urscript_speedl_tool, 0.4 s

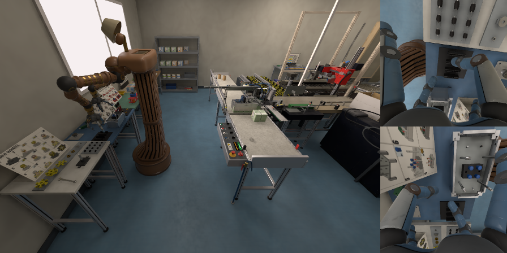R -1135 870 1596, 1 100 1, 71 0 -71, 41, tips 0 -30 179, 139 0 162, 0 30 179, -143 0 160. L -1003 904 1251, 0 100 0, -61 0 -80, 59, tips 0 40 179, 140 0 163, 0 -39 179, -145 0 159. Base. Camera 1101, 0 58 82, 100 0 0

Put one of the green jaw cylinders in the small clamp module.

speedl(in_tool([-0.233, -0.130, -0.078, 0.01, -0.02, -0.45]), a=5) # right
rq_move(201) # right
set_thumb([0.000, 0.000, 0.000]) # right
set_index([0.007, 0.000, -0.006]) # right
set_middle([0.000, 0.000, 0.000]) # right
set_ring([-0.003, 0.000, -0.004]) # right
speedl(in_tool([0.000, -0.001, -0.001, 0.00, 0.00, 0.00]), a=5) # left
rq_move(178) # left
set_thumb([0.000, 0.000, 0.000]) # left
set_index([0.000, 0.000, 0.000]) # left
set_middle([0.000, 0.000, 0.000]) # left
set_ring([0.000, 0.000, 0.000]) # left
set_base([0.000, 0.000, 0.000])
